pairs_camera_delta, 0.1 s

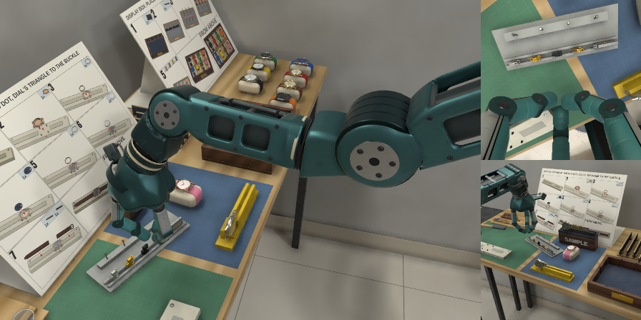R -144 120 751, 4 77 64, 98 -15 12, 5, tips 0 -14 151, 8 5 150, -8 5 150. Base. Camera 665, 0 -78 -63

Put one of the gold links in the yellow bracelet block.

position x=-12 y=+16 z=-12 rotation rx=-1.0 ry=+4.2 rz=+5.9 grip=+9 thumb thumb_x=+0 thumb_y=-2 thumb_z=+2 index index_x=+6 index_y=+3 index_z=+3 middle middle_x=-6 middle_y=+3 middle_z=+3
